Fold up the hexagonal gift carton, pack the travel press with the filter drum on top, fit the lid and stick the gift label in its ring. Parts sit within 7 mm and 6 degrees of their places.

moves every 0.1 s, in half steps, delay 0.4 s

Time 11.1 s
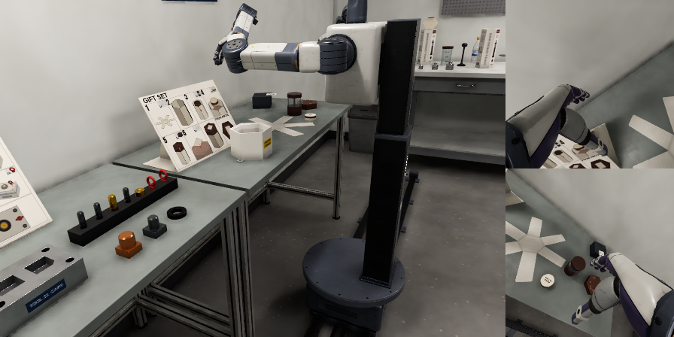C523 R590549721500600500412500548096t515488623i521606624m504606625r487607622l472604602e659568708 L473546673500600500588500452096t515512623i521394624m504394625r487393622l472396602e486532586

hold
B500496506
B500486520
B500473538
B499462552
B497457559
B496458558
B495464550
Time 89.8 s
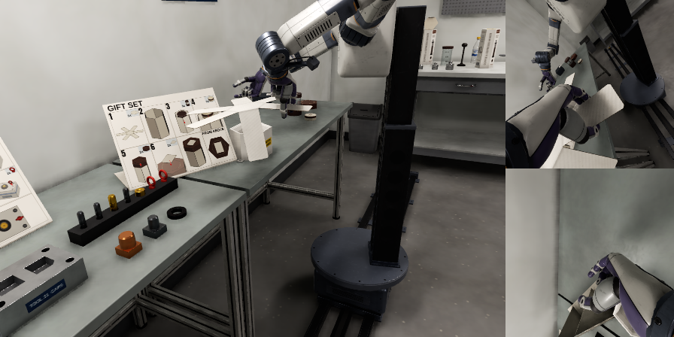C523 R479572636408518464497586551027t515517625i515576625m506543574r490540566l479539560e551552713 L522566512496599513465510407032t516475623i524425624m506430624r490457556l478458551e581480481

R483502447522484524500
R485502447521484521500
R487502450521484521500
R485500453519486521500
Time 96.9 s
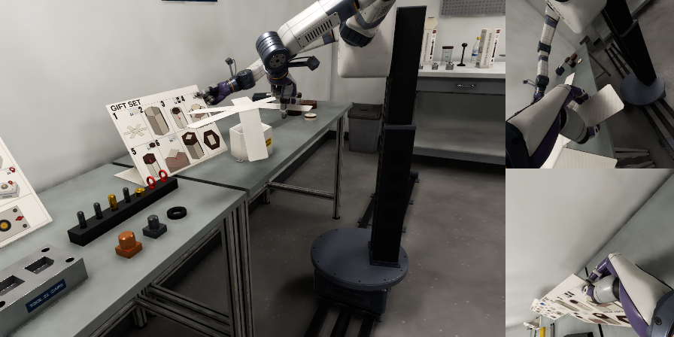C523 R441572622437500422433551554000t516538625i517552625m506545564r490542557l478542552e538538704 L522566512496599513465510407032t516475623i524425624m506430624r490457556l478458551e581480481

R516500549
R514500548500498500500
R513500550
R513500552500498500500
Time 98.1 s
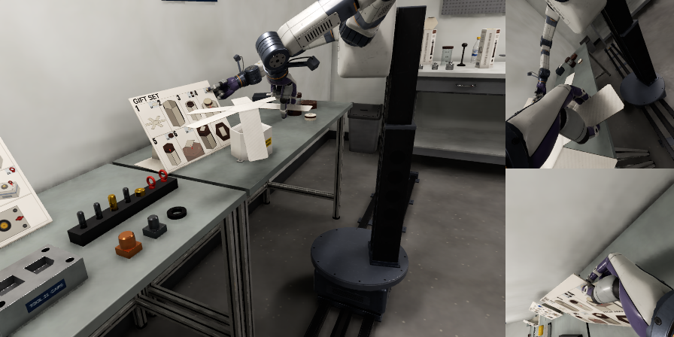C523 R450572650440500420431551552000t516538625i517552625m506545564r490542557l478542552e553534726 L522566512496599513465510407032t516475623i524425624m506430624r490457556l478458551e581481481

hold
hold
Rt500504499i500497499
Rt501500500i500499500
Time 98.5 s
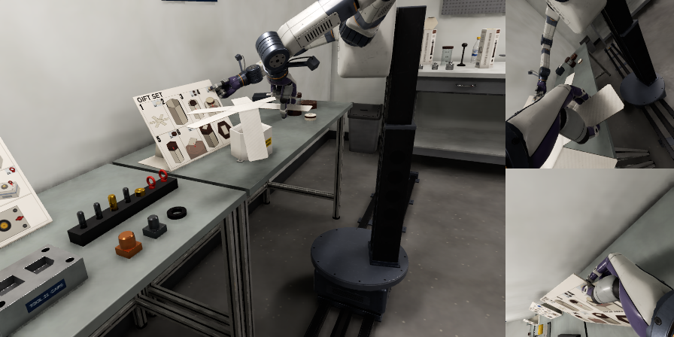C523 R451572654441500420431551551000t516538624i517552625m506545564r490542557l478542552e555534729 L522566512496599513465510407032t516475623i524425624m506430624r490457556l478458551e581481481

Rt500498500i500502500
Rt500496500i500504500
Rt500490499i499512499m500499502r500500502l500500501
Rt500480499i499523499m500499505r500498503l501498503
Rt500484500i499519500m500500505r500499506l500499503
Ri499512500m500500503r500499505l501497504
Rm500500505r500500504
Rl501499503
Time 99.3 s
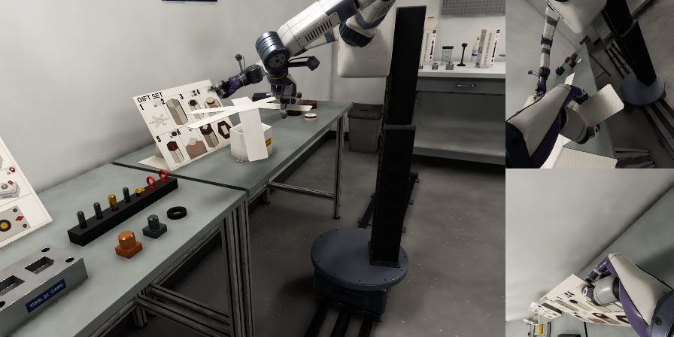C523 R451572655441500420431551551002t516534625i517556625m506544565r490542558l478542552e555534729 L522566512496599513465510407032t516475623i524425624m506430624r490457556l478458551e581480481

Rm500500504r500500502
Rr500500502
Rl500500501
Rl500500501
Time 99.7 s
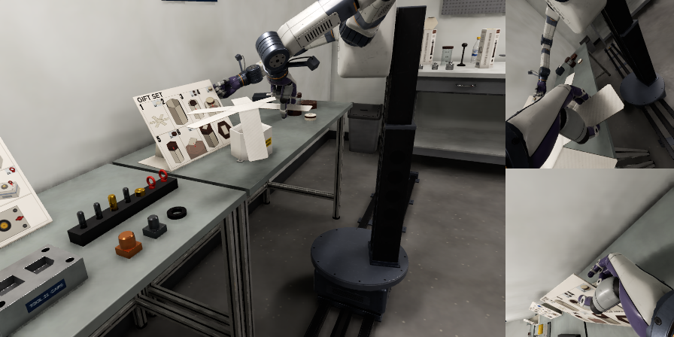C523 R451572655441500420431551551026t515518624i515575625m506544570r490540564l479539557e555534729 L522566512496599513465510407032t516475623i524425624m506430624r490457556l478458551e581480481

R506500506
R515500517
R528500532501498503500
R539498544501494503500
R553496552505488504500
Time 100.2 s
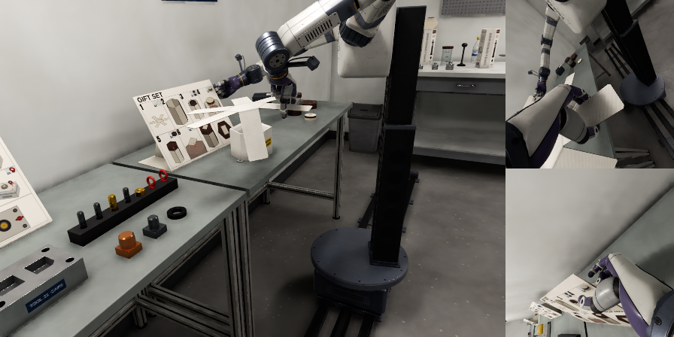C523 R451572655441500420431551551027t515518625i515576625m506544574r490540566l479539559e555534729 L522566512496599513465510407032t516475623i524425624m506430624r490457556l478458551e581480481

R568492557510480507500
R578488558512472508500 L498500506497504501500
R582488553513468504500 L496496513497508501500
R581486555513468498500 L492494525499512502500
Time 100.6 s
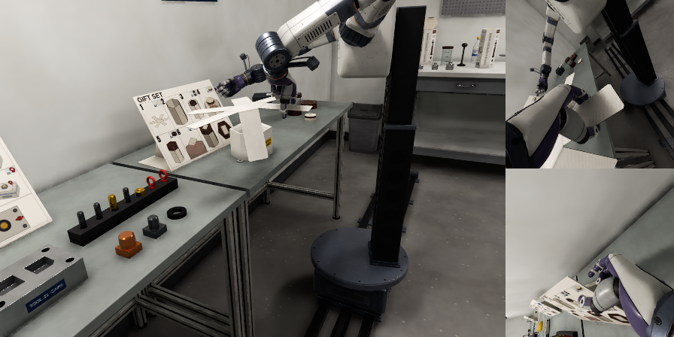C523 R458571662443500418429550550027t515518625i515576625m506544574r490540566l479539559e562534735 L522566512496599513465510407032t516475623i524425624m506430624r490457556l478458551e581481481

R580488565512470489500 L489494534499516502500
R575492574510476482500 L489494541497518503500
R567498580508486475500 L490492545499520504500
R559502586507494471500 L493492548499522504500
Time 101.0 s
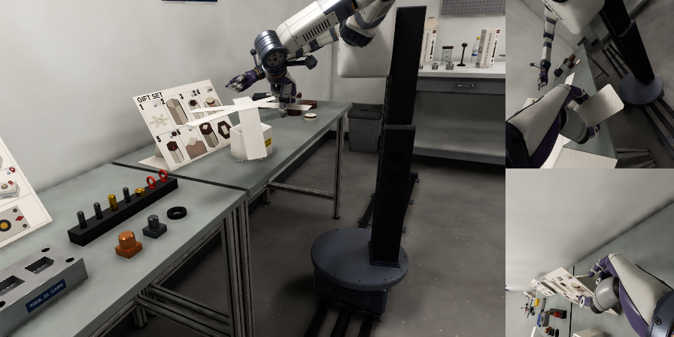C523 R475569673460507409418543539027t515518625i515576625m506544574r490540566l479539559e579532746 L522566514495599512461509408032t516475623i524425624m506430624r490457556l478458551e581481481

R551504590506500468500 L494494546499522504500
R548506593508506467500 L492496544499520504500
R548506595513512466500 L492496544499520504500
R545508590514516469500 L494496544497522501500i498514498m500507497
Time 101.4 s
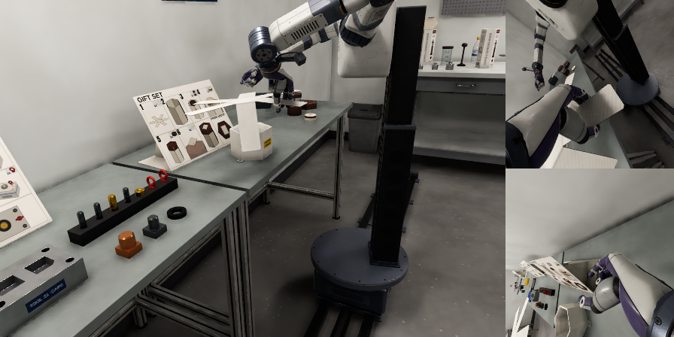C523 R492568690475518405421552531027t515518625i515576625m506544574r490540566l479539559e595521753 L520564523495599512448507415032t516475623i524425624m506430624r490457556l478458551e577484480

R541510584517518472500 L496496547497522501500
R536512578519518472500 L498498547499522504500
R531514575522520476500 L498498546499522504500
R528514570524522478500 L500500546499522502500
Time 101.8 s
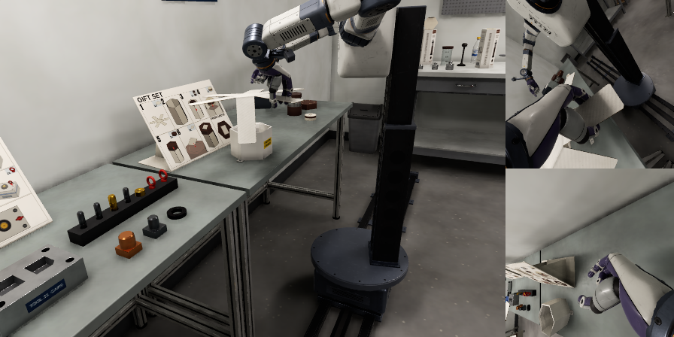C523 R502570709475530408437567539027t515518625i515576625m506544574r490540566l479539559e607513755 L518563533494599511435504424032t516475623i524425624m506430624r490457556l478458551e572490479

R528512565525522481500 L500500546497522503500
R526510558526522483500 L499500544497520503500
R524512550526522485500 L499500542499520504500e454590525
R526512544528522484500 L503502543499522504500
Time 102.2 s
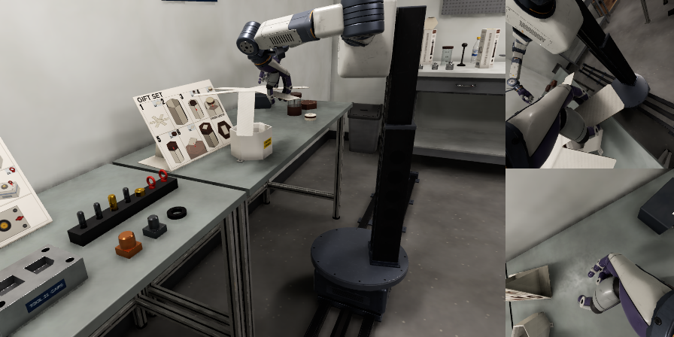C523 R510574726470548418457570557027t515518625i515576625m506544574r490540566l479539559e616512755 L518563543494599510423502436032t516475623i524425624m506431623r490457556l478458551e565503478

R529512541528522484500 L503502545497522503500
R529510534526522483500 L503504545497522503500
R529512528526522483500 L505506544497522503500e455532536
R530512524526520483500 L508508542499522502500e459514529
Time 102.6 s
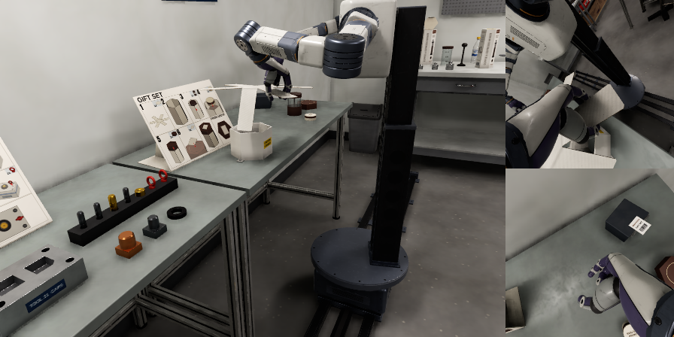C523 R516577739464566434476562575027t515518625i515576625m506544574r490540566l479539559e621512754 L518563552492599510414499449032t516475623i524425624m506431623r490457556l478458551e556525482

R534514519524520483500 L510508541499522502500e460508527
R536516513523522480500 L512508542499522504500e461508530
R537514508523522480500 L513506540499522504500e463504530
R542516501524522478500 L515508538499520504500e464500528
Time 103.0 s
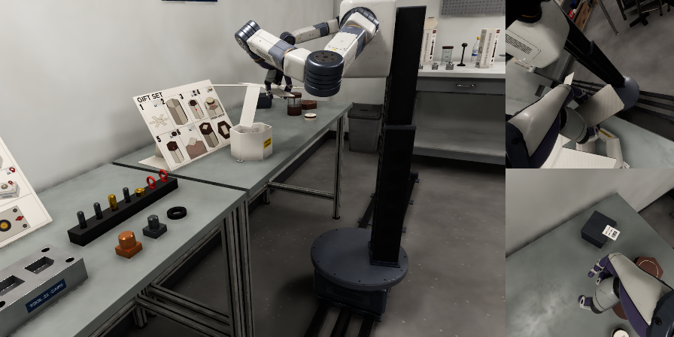C523 R523580747465582455497547588027t515518625i515576625m506544574r490540566l479539559e622512754 L519564561492599509407495464032t516475623i524425624m506431623r490457556l478458551e545537489

R550516495522522478500 L517510539499520504500e463500530
R552514489518522476500 L518510537499520502500e466496529
R557514485517522474500 L517510533499518502500e471492526
R559514479515522473500 L515508526499514502500t501481495m500505499e477492520
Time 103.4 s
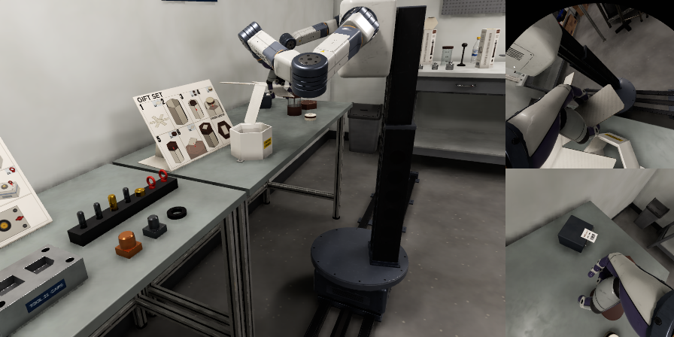C523 R531584750471593476517530594027t515518625i515576625m506544574r490540566l479539559e620512754 L521566570491599509402493480032t516475623i524425624m506431623r490457556l478458551e537538496

R558512474512520476500 L511506518499510502500e483492515
R550508474509516480500 L507504513500506500500
R536506478507512485500
R521504486503508490500 L500500500500502500500
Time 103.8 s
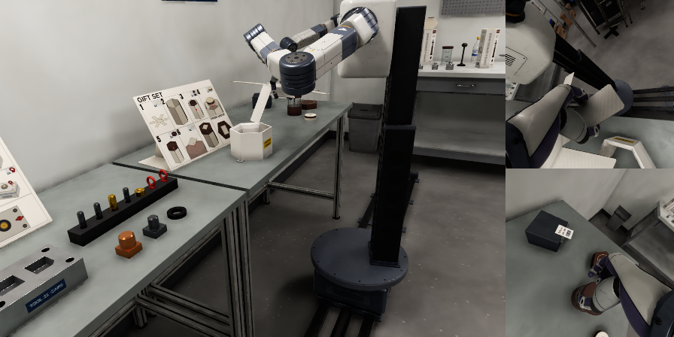C523 R543587749486599493536512592027t515518625i515576625m506544574r490540566l479539559e616512755 L525568578490599509401491493032t516475623i524425624m506431623r490457556l478458551e530538502

hold
L500500500
hold
hold
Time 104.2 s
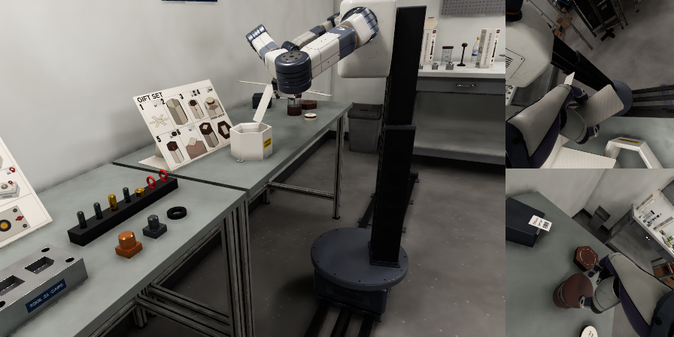C523 R553589744498600500547501588027t515518625i515576625m506544574r490540566l479539559e611512755 L526568580490599509401490497032t515474623i524425624m506430623r490457556l478458551e527537504

L506516502503498499500
L511532506504498495500
L514546509504498493500
L513554511506498494500
L514558509506498494500
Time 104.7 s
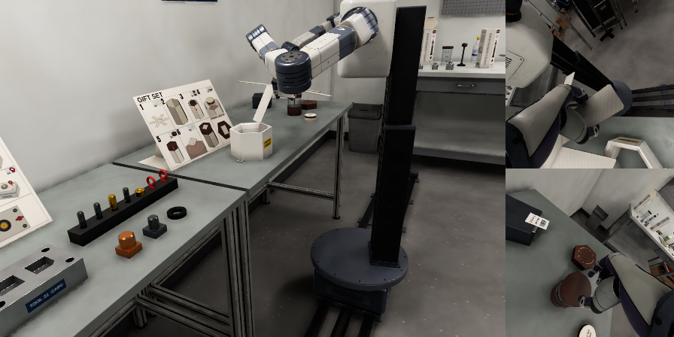C523 R554589744499600500548500588027t515518625i515576625m506544574r490540566l479539559e611512755 L526568580490599509401490498032t515474623i524425624m506430623r490457556l478458551e527537504

L512558508504500493500
L510558507504500493500
L508556507506500494500
L507554504506500494500
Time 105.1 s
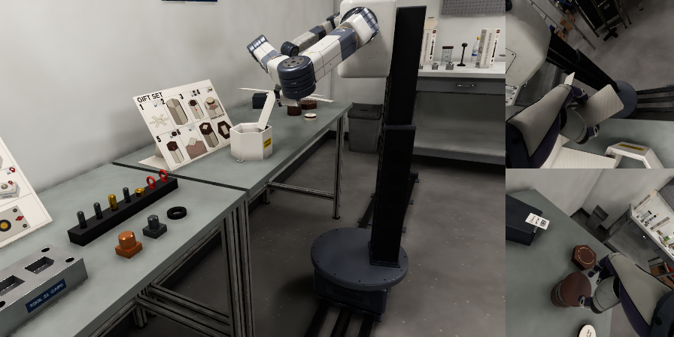C523 R554589744499600500548500588027t515518625i515576625m506544574r490540566l479539559e611512755 L529578582494599512400494496032t515474623i524425624m506430623r490457556l478458551e530541503

L505554504505500491500t503481496
L506554502505500491500
L504554501506500494500
L501550498506500495500
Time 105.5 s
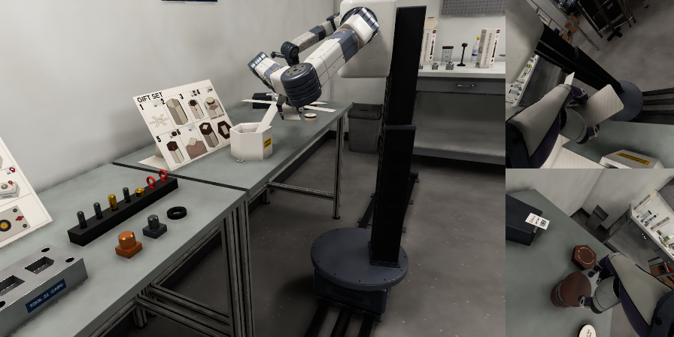C523 R554589744499600500548500588027t515518625i515576625m506544574r490540566l479539559e611512755 L531590583499599516400500496032t515474623i524425624m506430623r490457556l478458551e533546503

L499546497504500495500
L497542497504500495500
L494542494504500495500
L492538493
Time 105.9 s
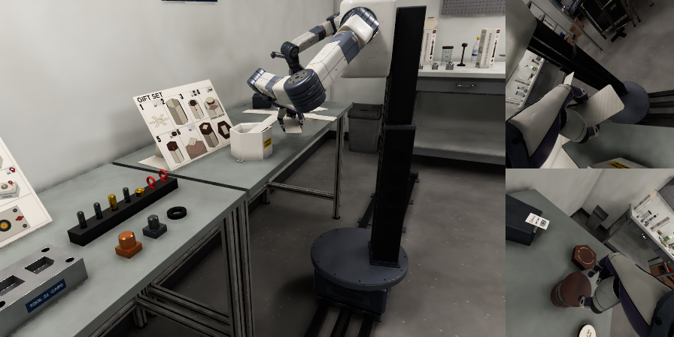C523 R554589744499600500548500588027t515518625i515576625m506544574r490540566l479539559e611512755 L533602584505598520400506496032t515475623i524424624m506430623r490457556l478458551e535551504

L487530494501500496500
L485522493
L484518491501500498500
L482514490
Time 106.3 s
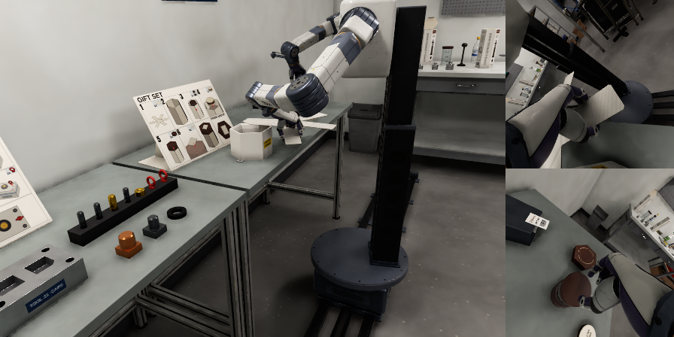C523 R554589744499600500548500588027t515518625i515576625m506544574r490540566l479539559e611512755 L532612583509597523401510496032t515475623i524424624m506430623r490457556l478458551e537554504

L482512490501500498500
L489506494
hold
L509492505499498502500
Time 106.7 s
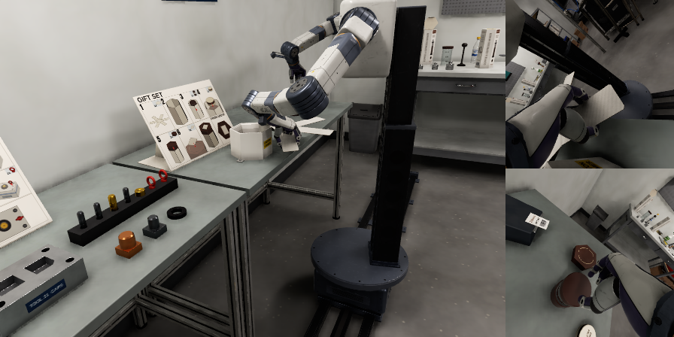C523 R554589744499600500548500588027t515518625i515576625m506544574r490540566l479539559e611512755 L529617582511597523401512496032t515475623i524424624m507430623r490457556l478458551e537556506

L519482512
L525472514499500504500
L523466514
L516456509497500503500
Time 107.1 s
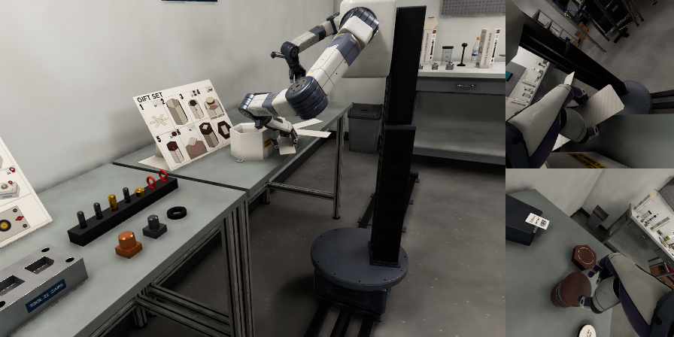C523 R554589744499600500548500588027t515518625i515576625m506544574r490540566l479539559e611512755 L527619580512596524401513497032t515475623i524424624m507430623r490457556l478458551e537556506

L511446506496500505500
L505440504496500505500
L499438502
L494440498499500502500
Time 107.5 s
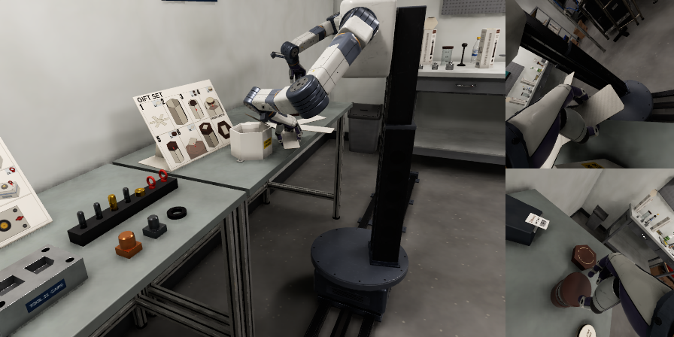C523 R554589744499600500548500588027t515518625i515576625m506544574r490540566l479539559e611512755 L531613583510597523401511496032t515475623i524424624m507430623r490457556l478458551e537555505

L492446493
L490458493
L491470495
L496484499
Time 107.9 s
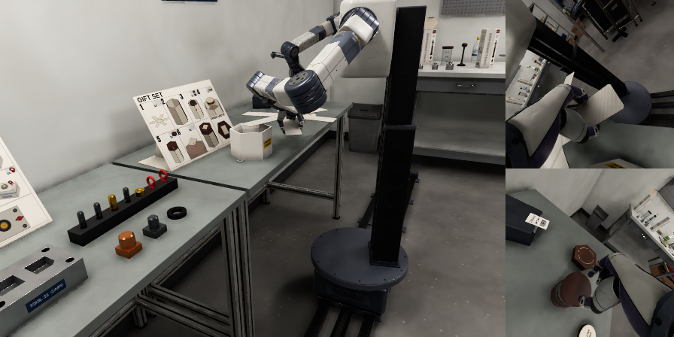C523 R554589744499600500548500588027t515518625i515576625m506544574r490540566l479539559e611512755 L532601584506598520400507496032t516475623i524424624m507430623r490457556l478458551e535550503

hold
hold
hold
L483502488
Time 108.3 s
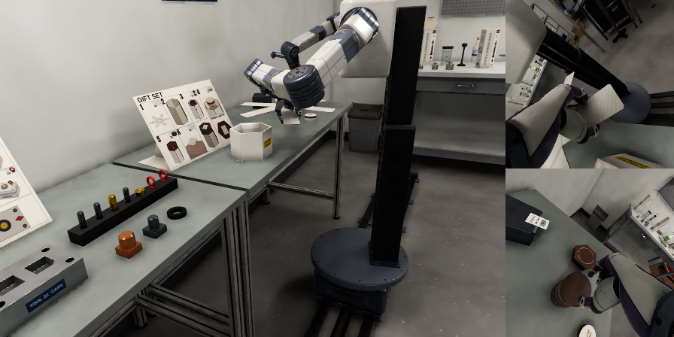C523 R554589744499600500548500588027t515518625i515576625m506544574r490540566l479539559e611512755 L531591583506598520400507496032t516475623i524424624m507430623r490457556l478458551e534547502

L466502475
L450504465
L437506459
L432506457
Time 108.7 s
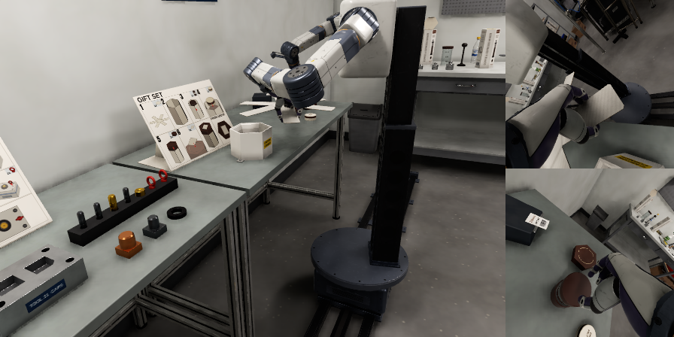C523 R554589744499600500548500588027t515518625i515576625m506544574r490540566l479539559e611512755 L530591583506598520400507496032t516475623i524424624m507430623r490457556l478458551e534547502

L430506457500502500500
L430504457
L430504455
L434506456e486484506
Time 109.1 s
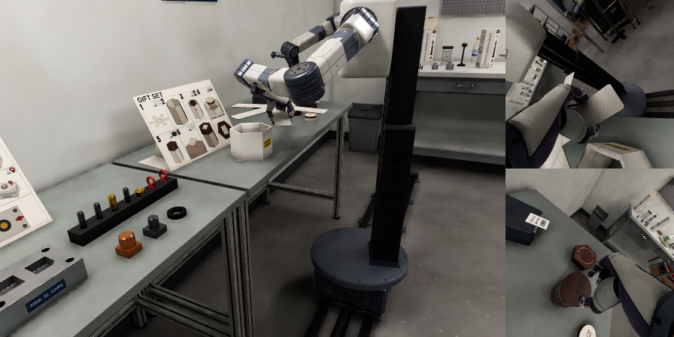C523 R554589744499600500548500588027t515518625i515576625m506544574r490540566l479539559e611512755 L520592576506598521400507496032t516475623i524424624m507430623r490457556l478458551e534544501

L439510460e481476507
L457520472
L474532483t504480495m499506499
L487540494
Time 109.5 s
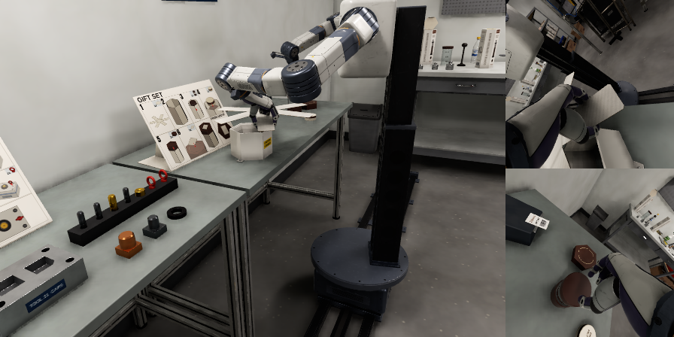C523 R554589744499600500548500588027t515518625i515576625m506544574r490540566l479539559e611512755 L505593566507598521400508497032t516475623i524424624m507430623r490457556l478458551e532543502

L494542498
L498534499497500501500
L501522498496500501500
L500512500493500502500t501481495
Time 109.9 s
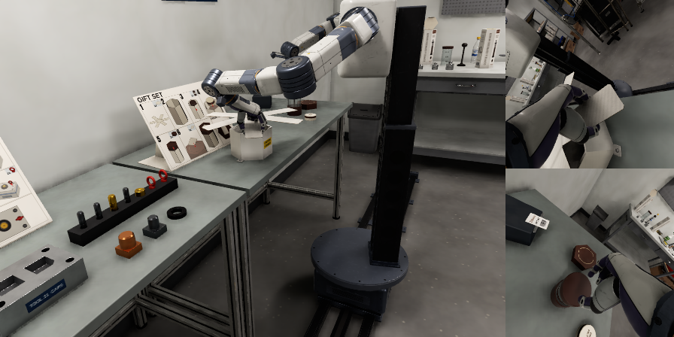C523 R554589744499600500548500588027t515518625i515576625m506544574r490540566l479539559e611512755 L495597560507598521400508497032t516475623i524424624m506430623r490457556l478458551e529541504

L500506500491500501500
L500500500492500500500
L500500500494500500500
hold
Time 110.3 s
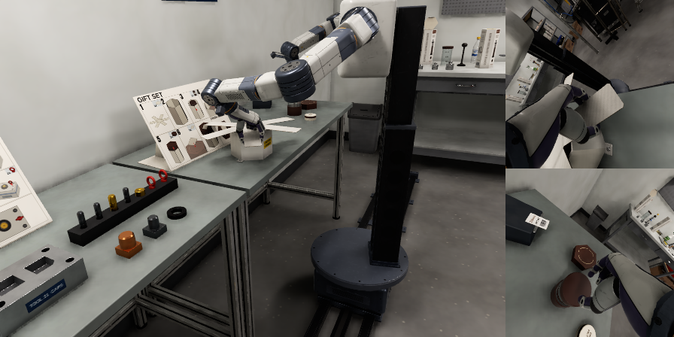C523 R554589744499600500548500588027t515518625i515576625m506544574r490540566l479539559e611512755 L495604559506598519400507497032t517475623i523424624m506431624r490457556l478458551e529543506

L500500500
hold
hold
Lt500491498i499507499m500503499
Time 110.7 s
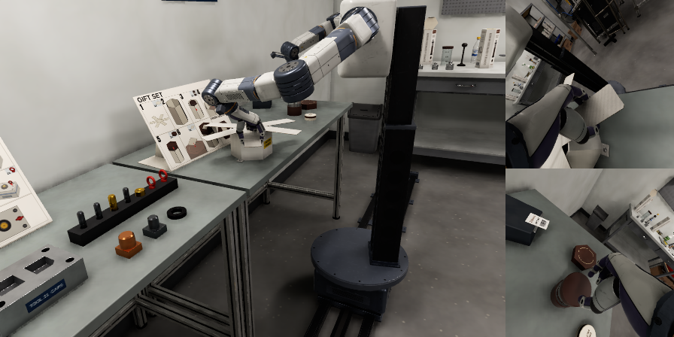C523 R554589744499600500548500588027t515518625i515576625m506544574r490540566l479539559e611512755 L495605559506599513400506496032t517474623i524424624m506431624r490457556l478458551e528544507

Lt500500501i500501500m500501500
Lt500502500i500498500m500498500
Lt500503500i500496500m500496500
Lt500510500i500490500m500486500r500501502l500501501
Lt500526500i500475500m500472500r500504504l501503503
Lt499530500i500475500m500473501r500501505l500501504
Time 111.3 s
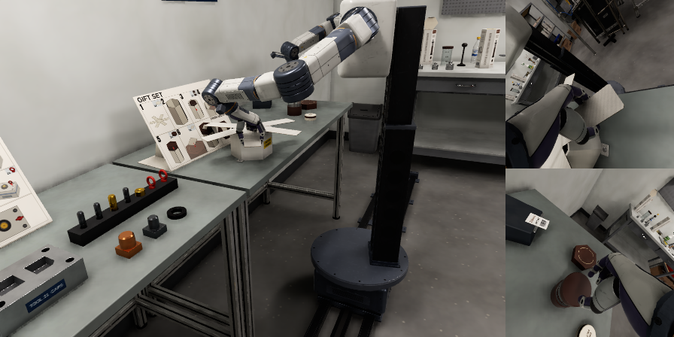C523 R554589744499600500548500588027t515518625i515576625m506544574r490540566l479539559e611512755 L495605559506599513400506496035t516477624i523423624m506430624r490457556l478458551e528544507

Lt499521500i500489501r500501503l500501503
Lt499508500i500499500m500494500r500499505l500499504
Ll501501505
hold
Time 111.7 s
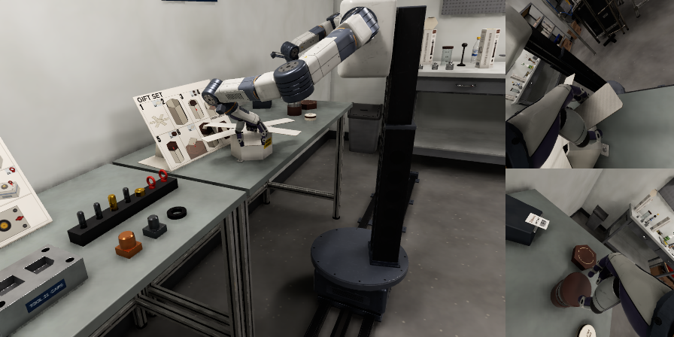C523 R554589744499600500548500588027t515518625i515576625m506544574r490540566l479539559e611512755 L495605559506599513400506496071t516494624i524405625m506410625r490459558l478460553e528544507

Lr500500502
L500488500
L502468501r500501501e496482492
Re498494499 L502450501r500501501e493466489
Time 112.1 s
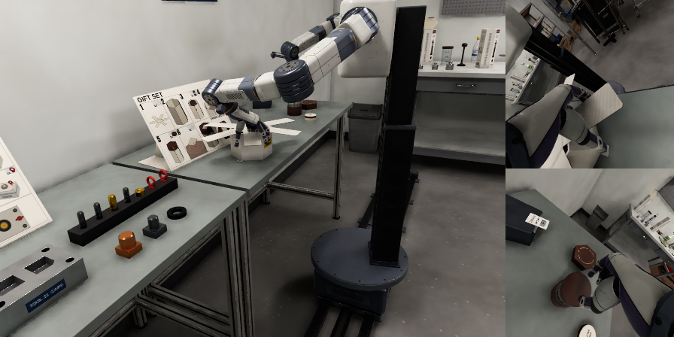C523 R554589744499600500548500588027t515518625i515576625m506544574r490540566l479539559e611512755 L495605559506599513400506496094t515508624i524399625m506399625r490459564l479461558e528544507

L499440502e490460491
L496442507499498502500e490460491
L495454515497492510500
L494468525496488518500
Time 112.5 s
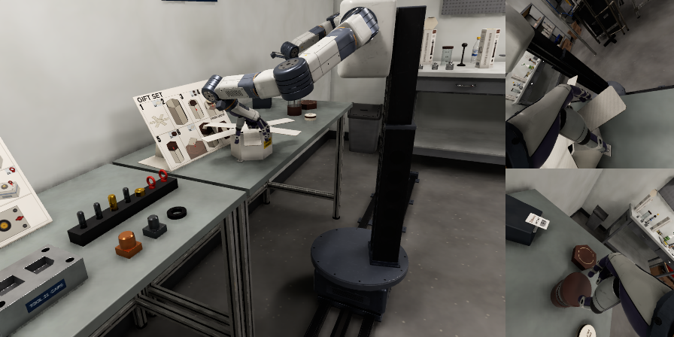C523 R554589744499600500548500588027t515518625i515576625m506544574r490540566l479539559e611512755 L495600559506599513400506496093t515507624i524399625m506399625r490459565l479461559e527542506

L490476531497484524500
L489480536497480529500
L487484540495478528500
L487484540495478530500
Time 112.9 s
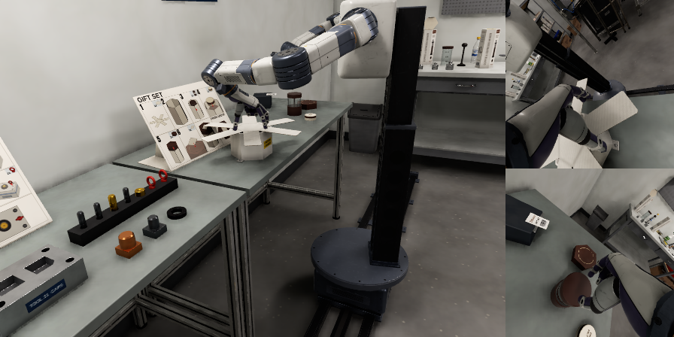C523 R554589744499600500548500588027t515518625i515576625m506544574r490540566l479539559e611512755 L494589561500599512400501492093t515507624i524399625m506399625r490460566l479461559e526534504

L487484540495480530500
L488484538495480530500
L487484540495480528500
L487484540495480530500
